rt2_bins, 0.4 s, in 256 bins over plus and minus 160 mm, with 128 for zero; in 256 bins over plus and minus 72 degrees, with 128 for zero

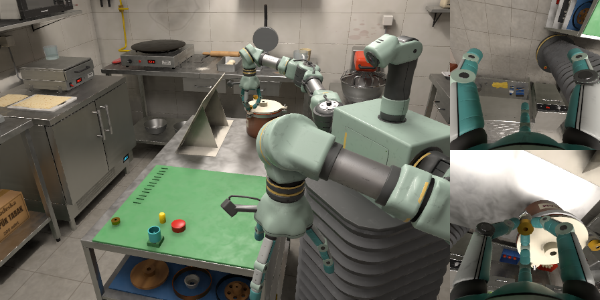R 43 -794 173, -1 0 -100, -72 -70 1, 23, tips 0 -19 146, 18 10 146, -17 10 147. L 490 235 303, 0 0 -100, 0 -100 0, 142, tips 0 82 147, 71 -41 147, -71 -41 147. Base. Camera 753 643 779, -33 -82 -46, -92 39 -3

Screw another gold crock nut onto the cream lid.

0 127 129 121 128 128 128 241 128 128 128 128 128 128 128 128 128 128 128 128 128 128 128 0 128 128 128 128 128 128 128 128 128 128 128 128
